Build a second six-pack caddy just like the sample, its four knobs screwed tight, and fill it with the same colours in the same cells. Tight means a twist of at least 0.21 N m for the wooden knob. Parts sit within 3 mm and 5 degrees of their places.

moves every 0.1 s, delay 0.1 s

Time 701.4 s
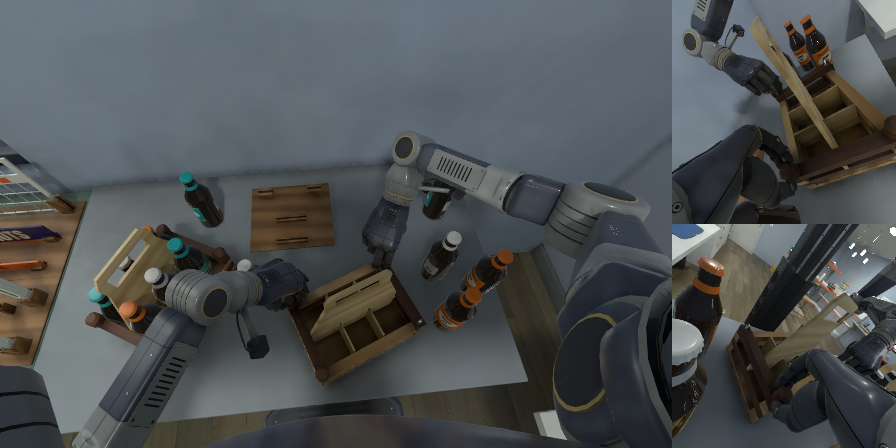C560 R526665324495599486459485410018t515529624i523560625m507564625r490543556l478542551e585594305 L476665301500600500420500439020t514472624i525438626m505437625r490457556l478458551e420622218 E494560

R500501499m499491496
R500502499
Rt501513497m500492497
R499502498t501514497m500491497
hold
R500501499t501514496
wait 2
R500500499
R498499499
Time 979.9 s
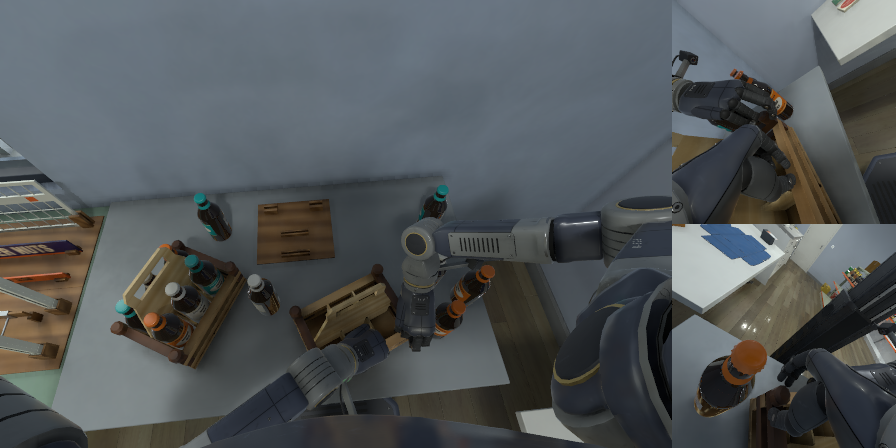C560 R543686292500600500496500400033t515523625i524571626m506570626r490540566l478539560e597591298 L515692277497599510411502454002t515465625i516442626m506456574r490460566l479461560e432625217 E494560

Rt500505500i500493500m500494500
Rt500505500m500495500
Ri500494500m500495500 Lt503500500i500501500
Rt499499500i500493500m500499500
Ri500494500 Li500502500
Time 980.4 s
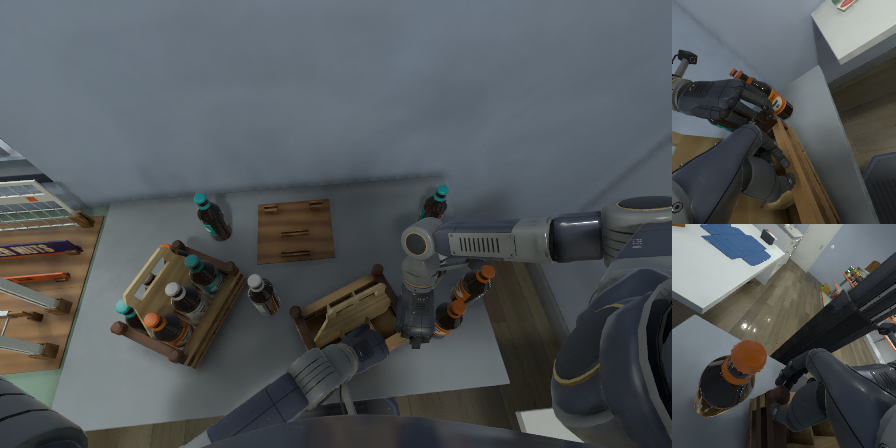C560 R543686292500600500496500400022t515527625i524563626m506565626r490540566l478539560e597591298 L515692277496599510411501454001t515465624i516441625m506456574r490460566l479461560e432625217 E494560

Rt500506499i500497499m500497499 Lt503499500
Rt502521494i498493497m499490496r500500498l501501498
R500500500500501500500t503529490i498488494m499486494r500500497 Li500502500
R500500500500504500500t502526490i498487495l501500497 L496511496t503498501
R499500500500506500500t502526490i498486495m500486494r500500497l500500498e503499498
R499499500500507500500t503526490r500500497l500500498e504499498 Lt503497500
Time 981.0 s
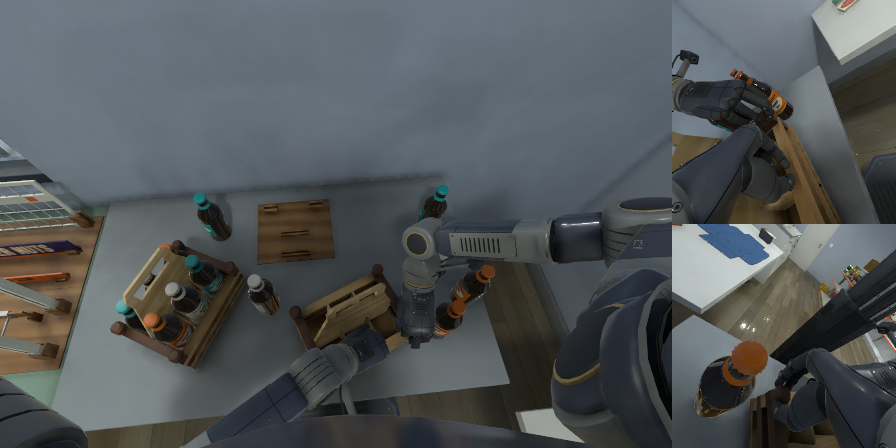C560 R543686292500600500492500400018t515530624i524561625m506564625r490540563l479539557e598591297 L515692277497599510411502454001t515465625i516442626m506456574r490460566l479461560e432625217 E494560

R499499500500507500500t504530489i497485495m499484493r500500497l500500498e505500496
R499500500500507500500t505533486i497484494m498482492r500500497l501501498 L497511497
R499500500500507500500t506535484i496483493m498481491l501501498 Li500502499
R499499500501507500500r500501497l500501498
R498499500501507501500l500500498
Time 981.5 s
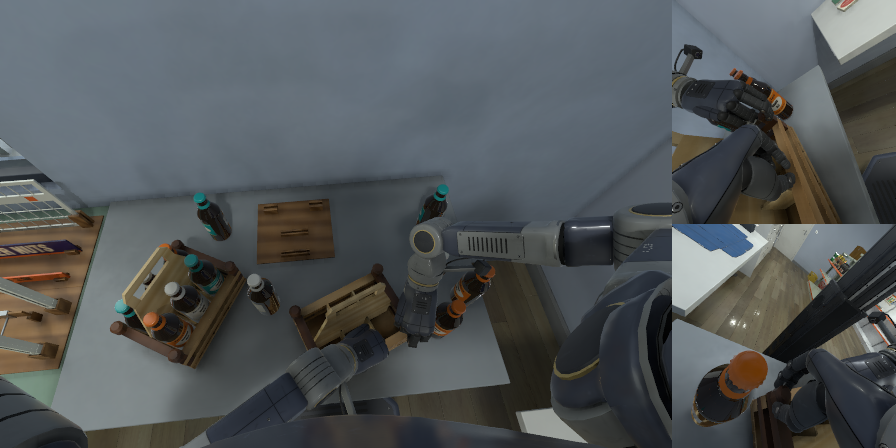C560 R543686292501600500480500402017t512530624i524560625m505564625r490540559l479540554e600590295 L515691277496599510411501454000t515464624i516443625m506456574r490460566l479461560e431625217 E494560

R498499500500507501500r500501498l500500498 Lt503499500
R497499500500507500500 Li500499500
R497499500501506500500
R497499500501504500500t511535485i498485494m500480491r500501499l500501499 Li500498501
R497499501500503500500
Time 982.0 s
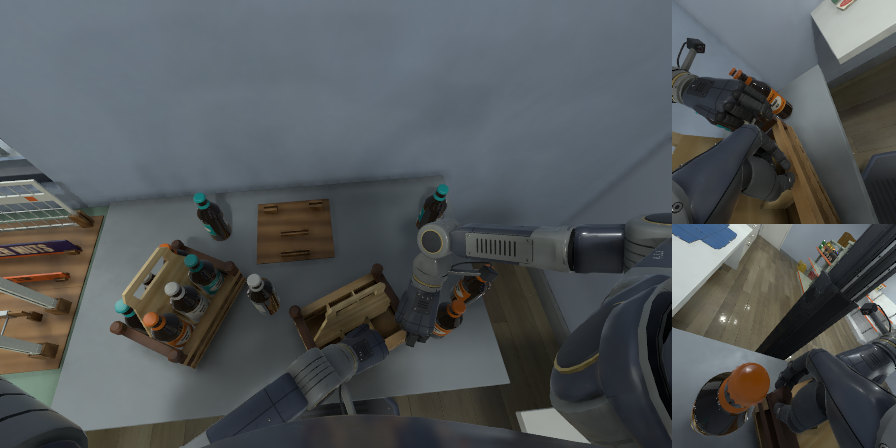C560 R543686292500600500470500405017t510530624i523559625m505564625r490541557l479541551e602591292 L515691277496599510411501454000t515463624i516444625m506456574r490460566l479461560e431625217 E494560

R497499501500503501500
R498499500501503501500t511535484r499502499
R498499500501504500500
R498499500500505500500 Li499497501
R498499500500506500500
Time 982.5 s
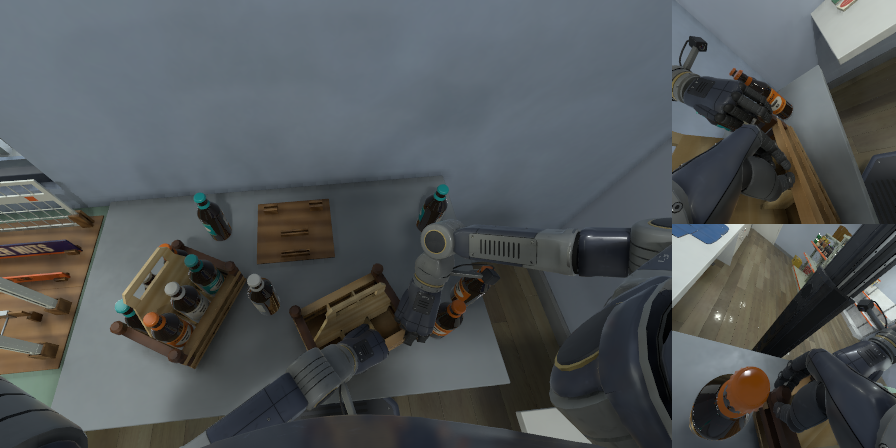C560 R543686292500600500466500406016t511530624i524559625m503563625r490543556l478542551e603591291 L515691277496599510411501454000t515463624i516444625m506456574r490460566l479461560e432625217 E494560

Lt503500501
Rt513534484i496484493m502480490 Li499496501
hold
Lt504500500i499496501
R499499500501502500500
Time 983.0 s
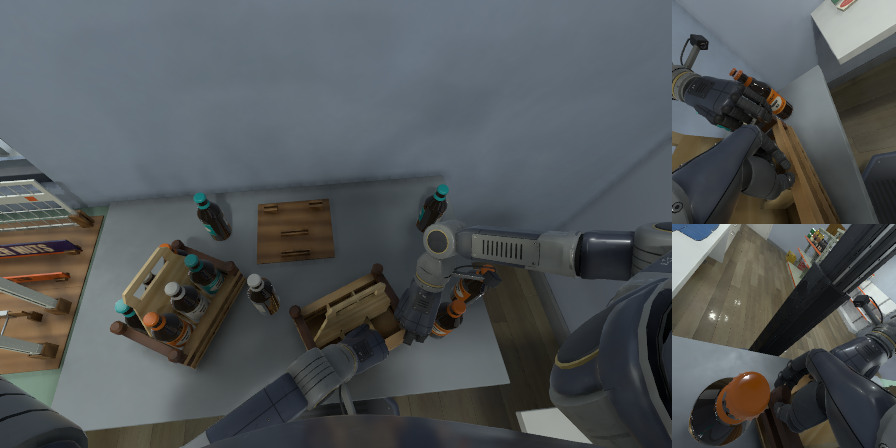C560 R543686292500600500461500408016t511530624i524560625m505564625r490543556l478542551e604591289 L515691277496599510411501454000t515463625i516443626m506456574r490460566l479461560e432625217 E494560

R499499500501504500500 Lt504501500
R499499500500506500500
R499499500500506500500t514535484i497483493
R499499500501506500500 Li499495501
L497510497
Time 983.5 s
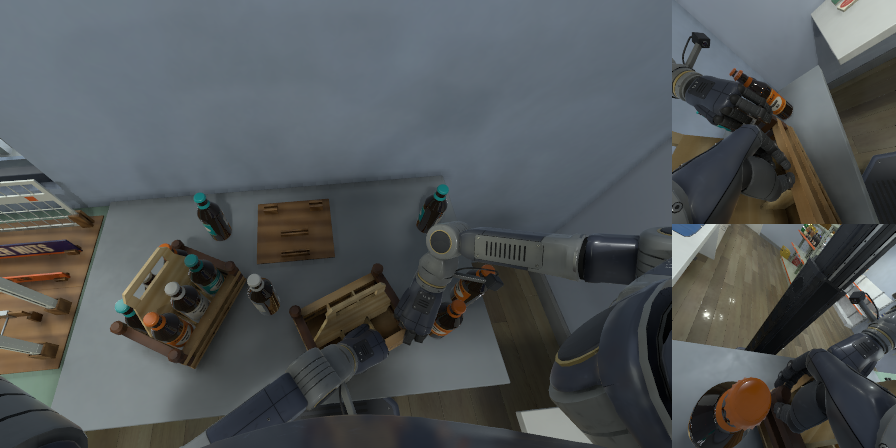C560 R543686292500600499456500410017t511530624i524560625m506564625r490543556l478542551e605591288 L515691277496599510411501454000t515464624i516444625m506456574r490460566l479461560e432625217 E494560

hold
Li499495501
Rt516535484i495483493
Li499494501
hold
Rt516536483i494483492 Lt504501501
R500499501
hold
Rt518536483
hold
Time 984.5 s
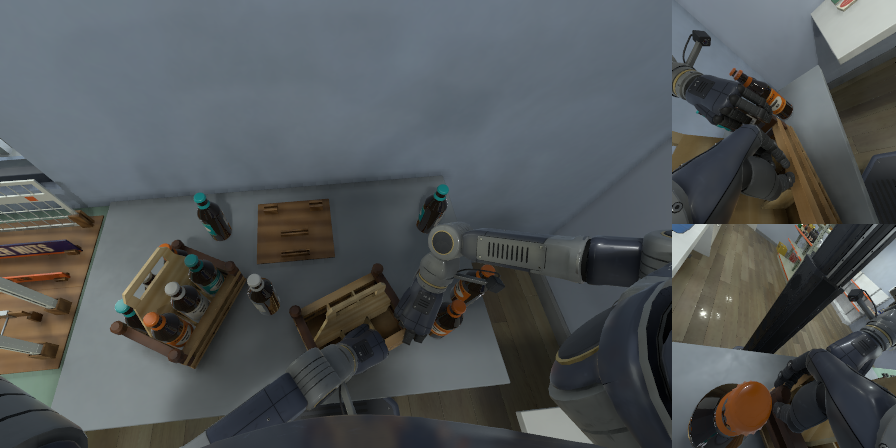C560 R543686292500600500454500411017t511530624i524560625m506564625r490543556l478542551e605592287 L515691277496599510411501454000t515463624i516441625m506456574r490460566l479461560e432625217 E494560

Rt514531487i497485494m499482491 Lt504502500i499497501
Rt507514496i498494498m500492497
Rt499500500i500501500m500501500
Rt499498500i499502500m500502500 Li499497501
R499499500t500497500i499503500m500502500 L497511497t504501501
Rt500496500i499503500m500503500
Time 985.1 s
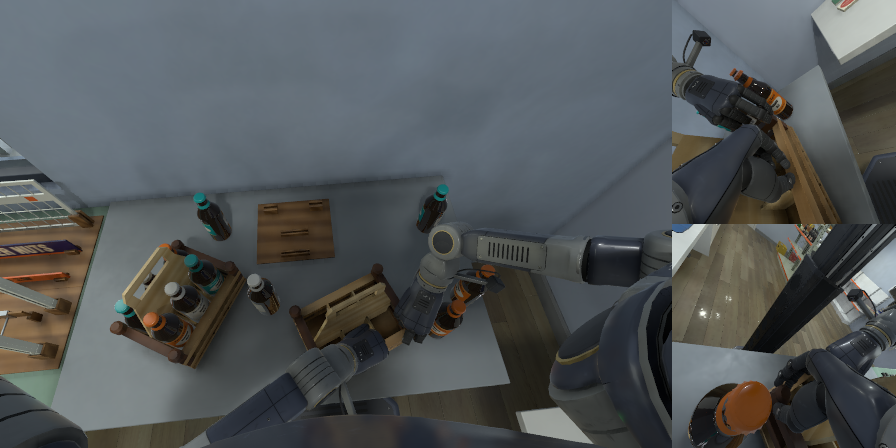C560 R543686292500600500453500412022t511528624i525563625m506567626r490543556l478542551e605591287 L515691277497599510411502454000t515464624i516443625m506456574r490460566l479461560e432625217 E494560

Rt502490500i500510500m500509500r500498504l500499503
Rt503491500i500512499m500508499r500499503
Rt503495500i499509499m500504499r500498507l501498506 Lt504501501i499497501
Ri499503500r500500504l500499503
Rr500500504
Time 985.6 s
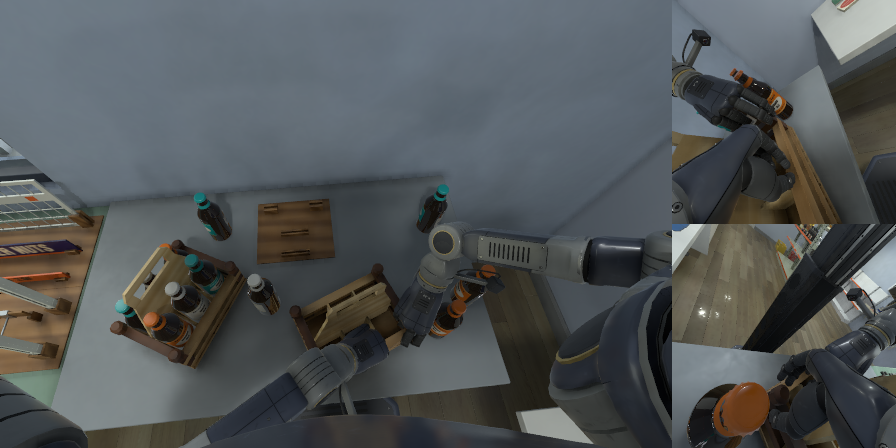C560 R543686292500600500453501412041t514519624i524576625m506575625r490541561l478540555e606591287 L515691277497599510411501454000t515464624i516442626m506456574r490460566l479461560e432625217 E494560

Rr500500502l500500502 L497511497
Ri500499500r500500502
Rt501500500
Rr500499501l501500502
Rr500499501
hold
Rr500500501
R500501500r500500501
hold
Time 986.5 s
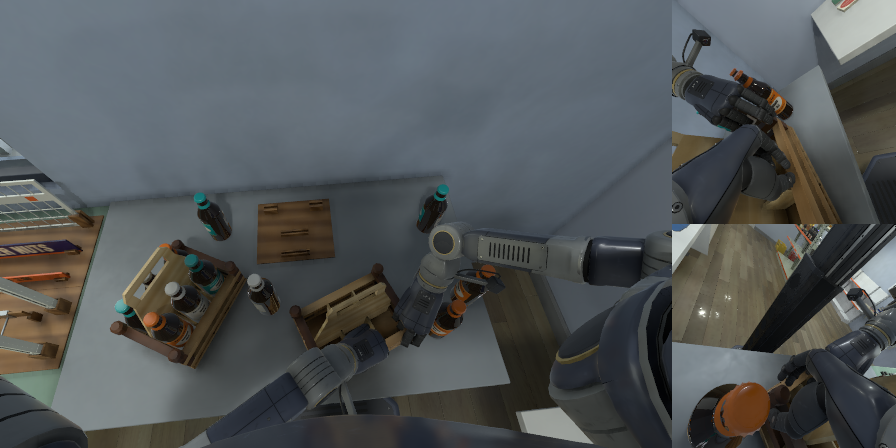C560 R543686292500600500453501412041t515519624i524575625m506574625r490541566l479539559e606591287 L515691277496599510411501454000t515464625i516442626m506456574r490460566l479461560e432625217 E494560

hold
hold
R500491500t500496500i500504500m500504500e502493503 L496500496
R499483500e505488503 L496489496i499498501
R499480499e506488501 L499479498t499500500i500501500
R500479498e507488499 L499474499t497499499i500502499
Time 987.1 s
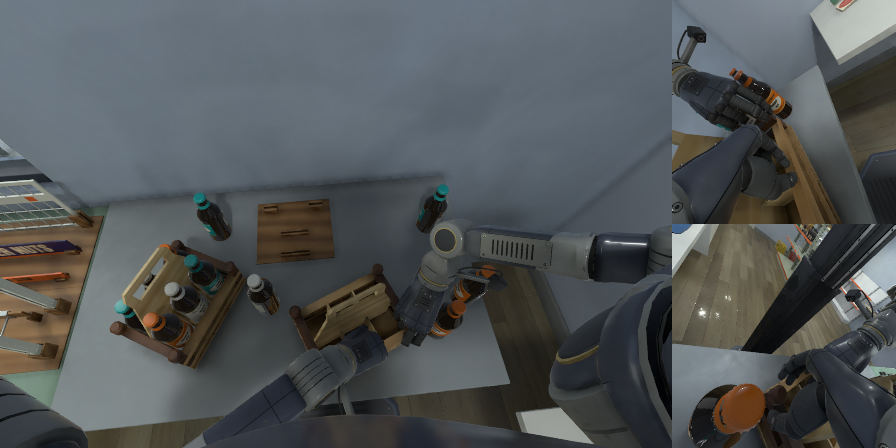C560 R543681292500600500453500412047t515516624i524578625m506578625r490541566l479539559e607588287 L514688276496599509411500454002t519465625i515440627m506456574r490460566l479461560e431625215 E494560

R502478497499501500500e508487498 L497473497t497499499i501502499
R502477498499502499500 L495474496
R502476499499504498500 L492476495500498500500t499500500i500501500
R503474499498507498500 L488477494500497500500
R504473499498509497500 L484479492499497500500
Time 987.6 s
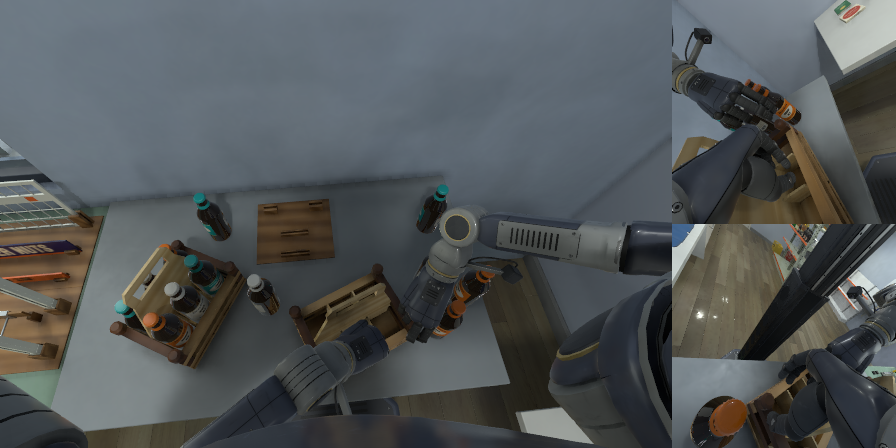C560 R544670292502600499450500414048t515515624i524578625m506578625r490541566l479539559e611582286 L512675275496599509412501453000t516464624i516442626m506456574r490460566l479461560e429623213 E494560

R505474500498509497500 L481480490499497500500
R506477500497509497500e508484495 L480480489499496500500
R507481501496510497500 L478480488499496500500
R508489503496512497500 L477479488499496500500
R509495504496513497500 L477479488499496500500
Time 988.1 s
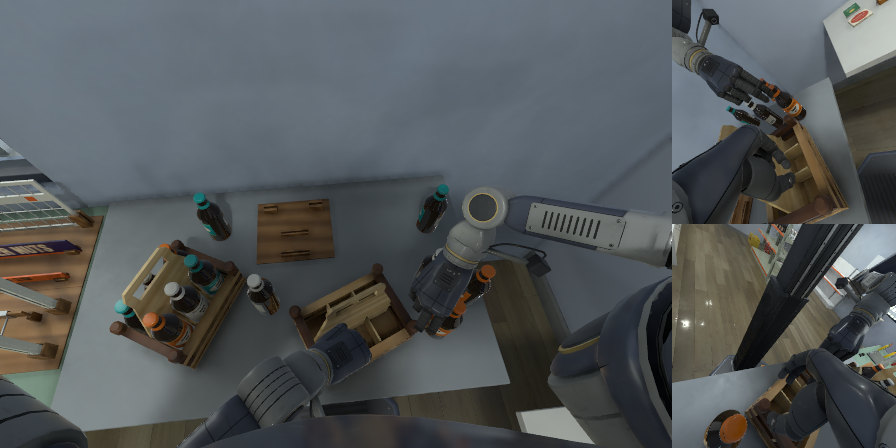C560 R548656293507599492434499425048t515515624i524578625m506578625r490541566l479539559e617573280 L501662270496600507416500446000t515464624i516443626m506456574r490460566l479461560e423614200 E494560

R510498504496513497500 L475480492499495500500
R510500504496513497500 L473481497499495500500
R510501504496512497500 L471482502498495500500
R510501504496512497500 L469483507498495499500
R509500504497511497500e503496494 L467485513498494499500
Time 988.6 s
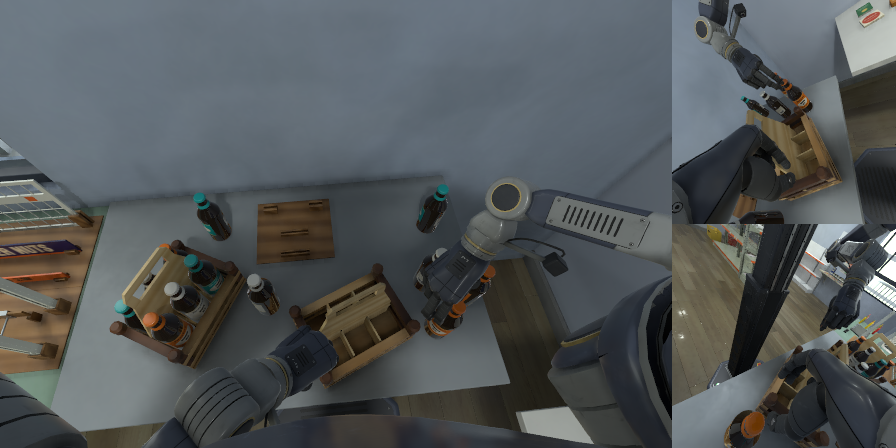C560 R554655295509598483417497444048t515515624i524578625m506578625r490541566l479539559e619572275 L486652268496600504421499439000t515464624i516443626m506456574r490460566l479461560e417605192 E494560

R508500504497510498500e502496495 L466486516498494499500
R507501504497510498500 L466486517498494499500
R507501503497510498500 L467486518498494499500
R507500502497509498500 L470487522499494498500
R507500502498509498500 L472490526499495498500
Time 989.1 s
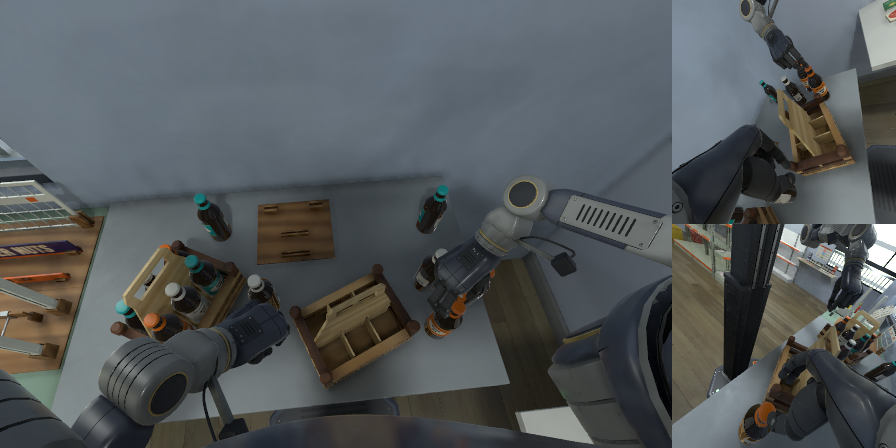C560 R558656297509597475409498460048t515515624i524578625m506578625r490541566l479539559e620572273 L470645277498600500428499431000t515464624i516443626m506456574r490460566l479461560e417605192 E494560

R507500502498508498500 L475494531498496499500
R507500502498507498500 L478497535498496499500
R504500501498505499500 L481500538498496499500
L482501538499496499500
R499499499 L482501538499496498500
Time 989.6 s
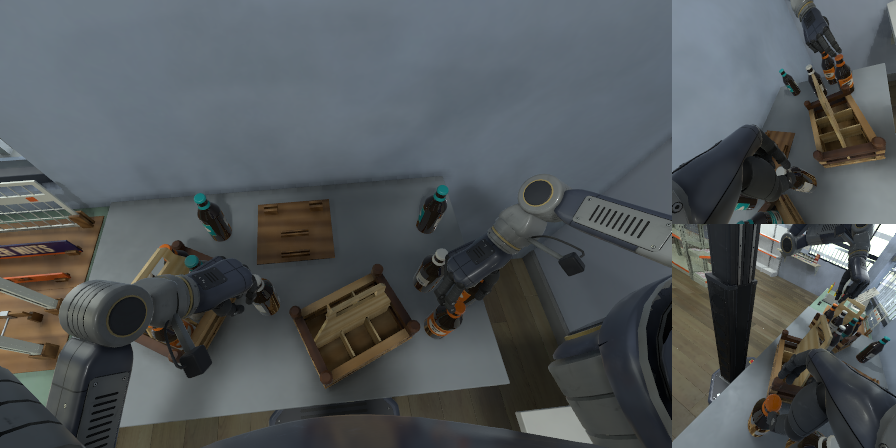C560 R562656298508595470404499473048t515515624i524578625m506578625r490541566l479539559e621572270 L458642295502600497434499425000t515464624i516443626m506456574r490460566l479461560e428621209 E494560

L482501538499497498500
L482502537499497499500
L483502537499496499500
L483501536499496499500
L482500534499497499500
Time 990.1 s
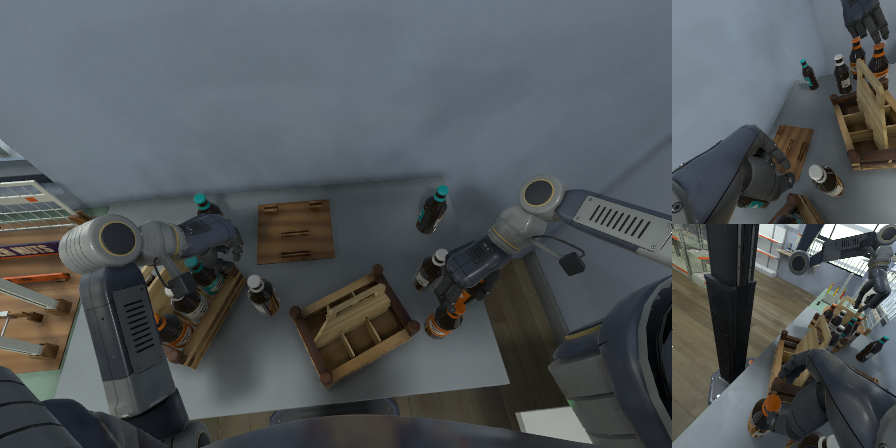C560 R562656298508595470404499473048t515515624i524578625m506578625r490541566l479539559e621572269 L448643318506600495439500420000t515464624i516443626m506456574r490460566l479461560e452630244 E494560

L482500533499497499500
L482501532499497499500e515489548
L482503529499497499500e509489541
L481505526499497499500
L481507525500498499500
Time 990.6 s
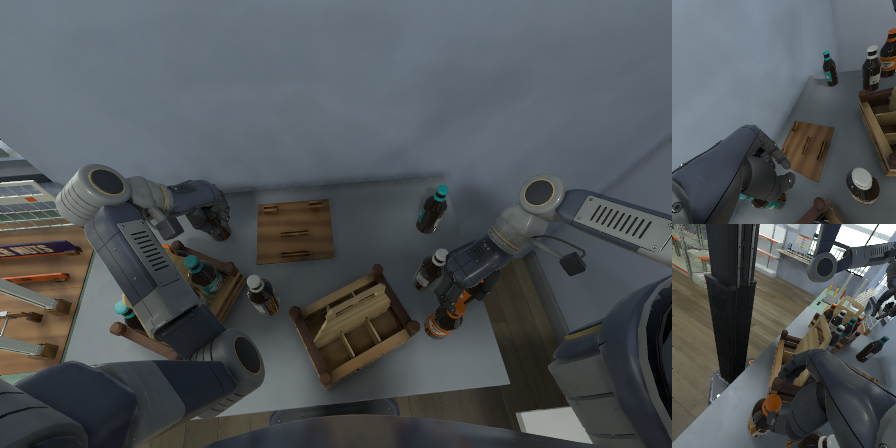C560 R562656298508595470404499473048t515515624i524578625m506578625r490541566l479539559e621572269 L438644335510599492444499417000t515464624i516443626m506456574r490460566l479461560e459624268 E494560

L481508523500498499500
L481508522500498500500
L481507521500498500500
L481508520500498499500
L481509519500498499500
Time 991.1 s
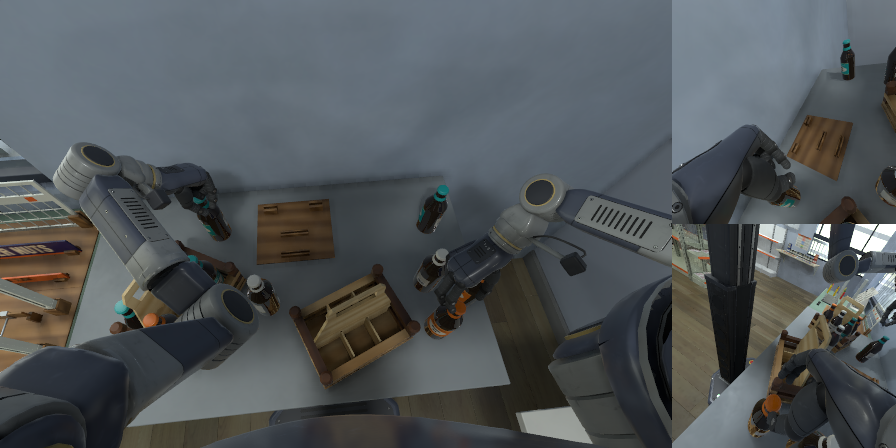C560 R562656297508595470404499473048t515515624i524578625m506578625r490541566l479539559e621572269 L429648349512599491447499416000t515464624i516443626m506456574r490460566l479461560e454618281 E494560

L482508518500498500500
L482507517500498500500
L482507517501498499500
L482507517501498499500
L483507517500498500500
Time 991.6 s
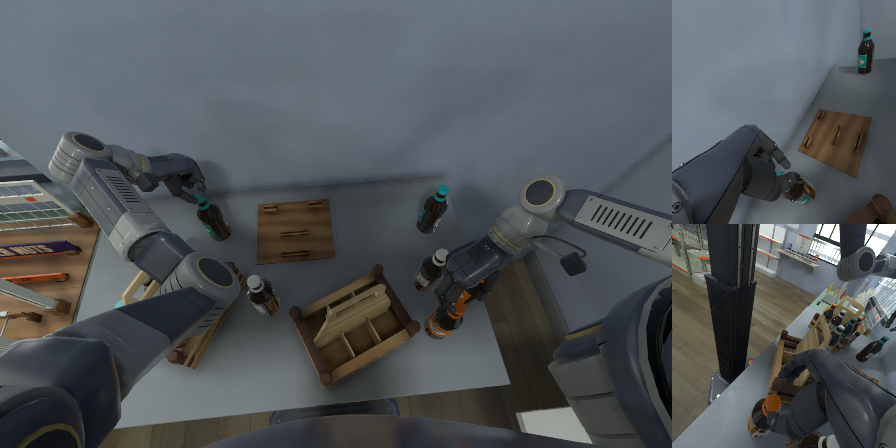C560 R562656297508595470404499473048t515515624i524578625m506578625r490541566l479539559e621572269 L420653358514599491449499414000t515464624i516443626m506456574r490460566l479461560e448614288 E494560

L485507516500498500500
L491505509
hold
hold
hold
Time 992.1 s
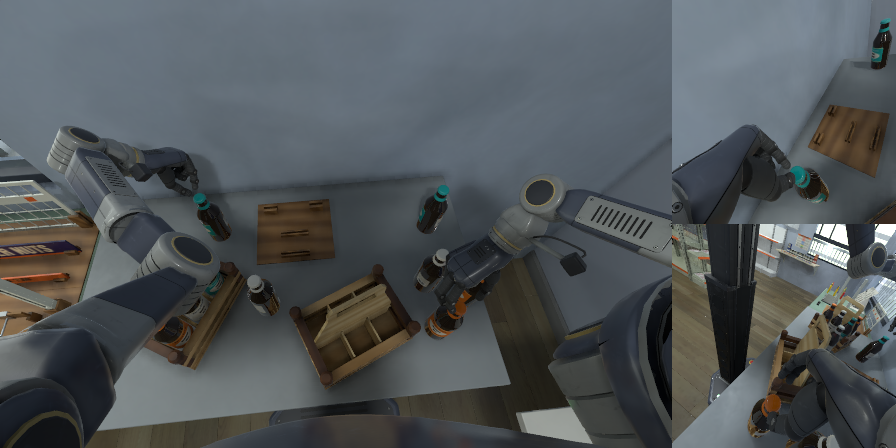C560 R562656297508595470404499473048t515515624i524578625m506578625r490541566l479539559e621572268 L414656365515598491451499413000t515464624i516443626m506456574r490460566l479461560e443609293 E494560

hold
hold
Lt500501501i500497501m500500501
Lt499511502i499487502m499501510
Lt499527503i502475503m498488533
Lt500540499i505466500m499458547
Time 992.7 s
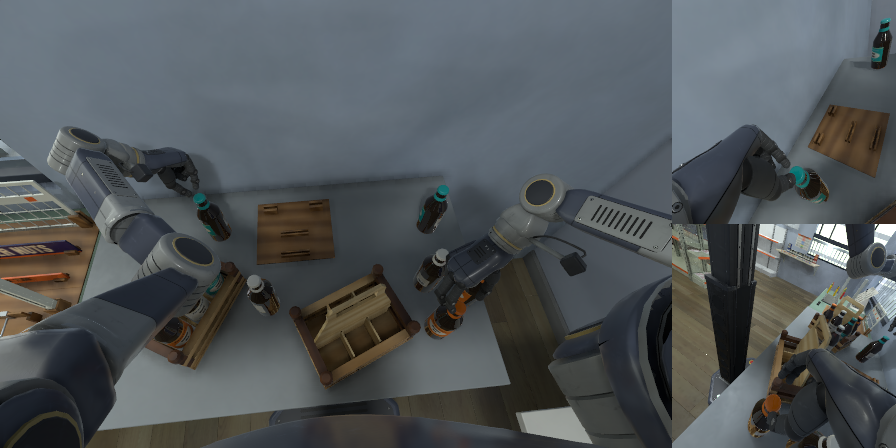C560 R562656297508595470404499473048t515515624i524578625m506578625r490541566l479539559e621572269 L414656365514599491451499413004t515467625i516438627m506457577r490460566l479461560e443609293 E494560

Lt501534497i507468497m500445538
Lt501523495i506478496m502456516
Li504487497m501477501
Lm501487499
Lm500492500
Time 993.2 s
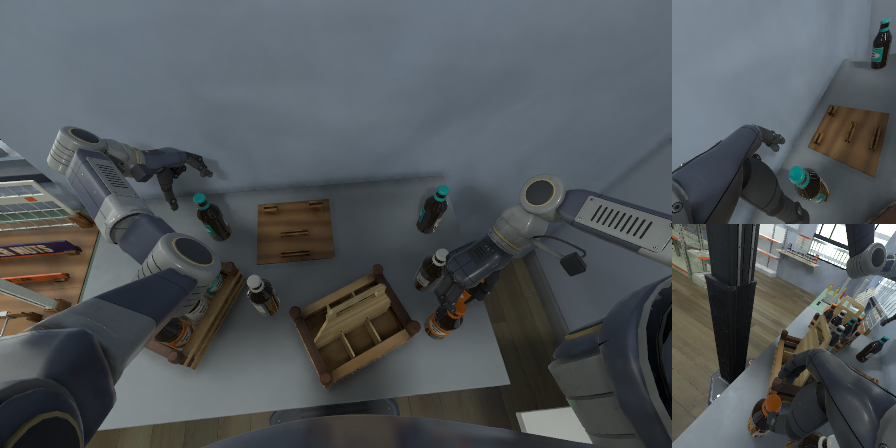C560 R562656297508595470404499473048t515515624i524578625m506578625r490541566l479539559e621572269 L414656365514599491451499413096t515511623i523396625m506400625r490460566l479461560e443609293 E494560

Lt500501500
hold
hold
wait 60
L501504500t500492502i500504501m500504500
L502509500t500483502i500512501m500512500
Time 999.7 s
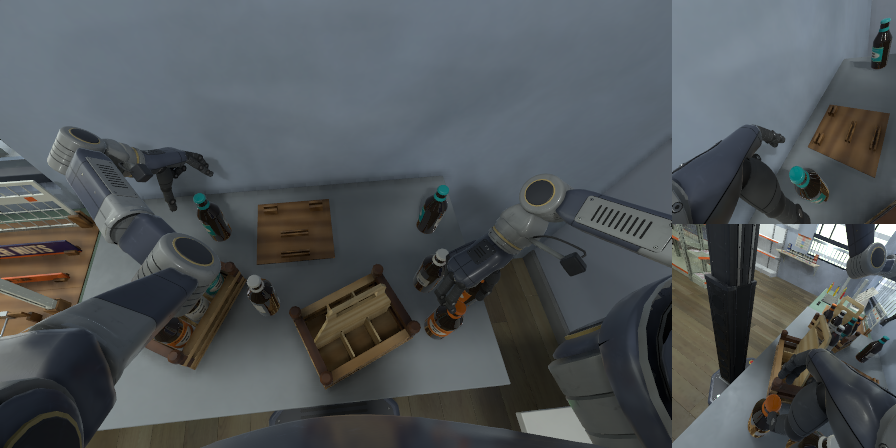C560 R562656297508595470404499473048t515515624i524578625m506578625r490541566l479539559e621572269 L414656365514599491451499413096t515512623i524396625m506394625r490460566l479461560e443609293 E494560

L502514500501500499500t500484501m500512500
L502515500t500489500i500507499m500512500
L501515500t500491499i500507499m500512500
L499515499i500509500m500512500e499498502
L499514499t500494500i500511500m500511500
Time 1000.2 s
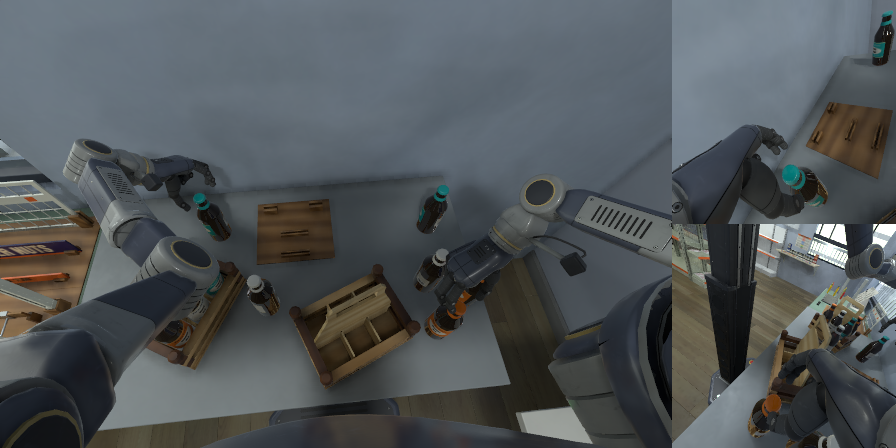C560 R562656297508595470404499473048t515515624i524578625m506578625r490541566l479539559e621572269 L415664366515598492451500413065t515492624i524412626m506413625r490460566l479461560e442610292 E494560

L500511500t500495500i500504500m500505500
L500506499i500504499m500504500
Li500501500
Lt500493499i500504499m500505499r500499498l500500498
Lt500498500i500502500m500501500r500499500l500500499
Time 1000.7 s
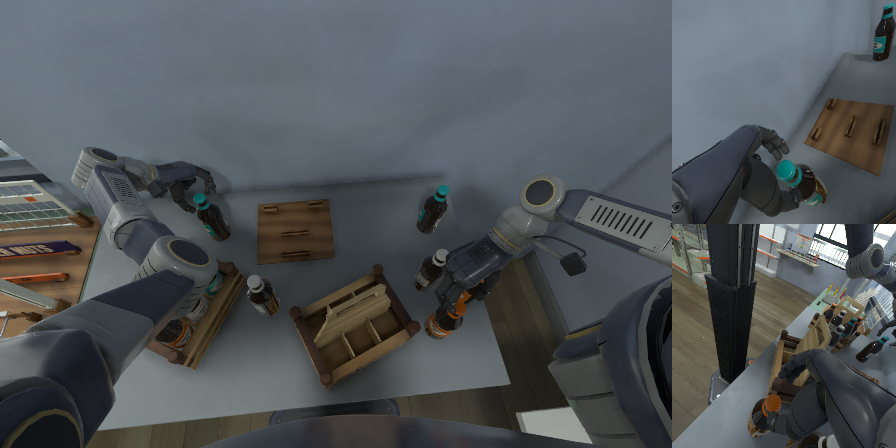C560 R562656297508595470404499473048t515515624i524578625m506578625r490541566l479539559e621572269 L415668366515598492451500413048t515484624i524421625m506422625r490460566l479461559e442610292 E494560

Lt500498500i500503500m500503500l500500501
Lt500497501i500504501m500504501r500500501l500500501
Li500504500
Lt500496500i500505500m500505500
Lt500496500i500506500m500506500
Lt500496500m500506500
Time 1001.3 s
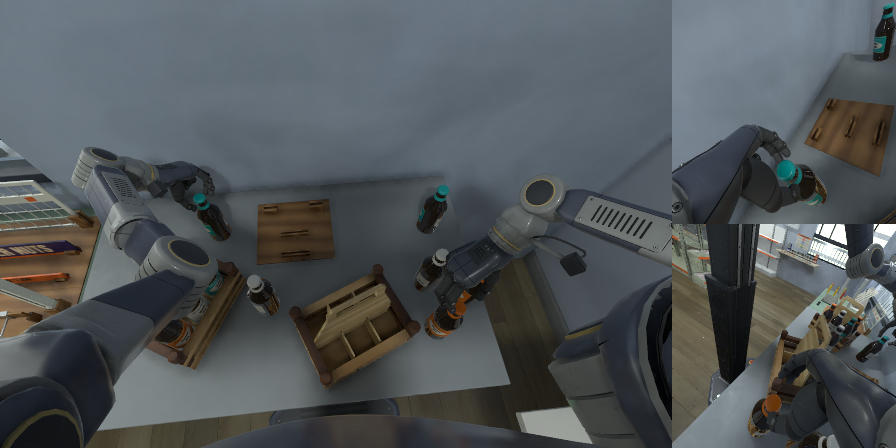C560 R562656297508595470404499473048t515515624i524578625m506578625r490541566l479539559e621572269 L415668366515598492451500413036t515479624i524427625m506429626r490460566l479461560e442610292 E494560

Lt500496500i500505500m500505500
Lt499496500i500506500m500506500
Lt499495500i500506500m500506500
Lt499500500i500506500m500506500
Lt500501500i500506500m500501500
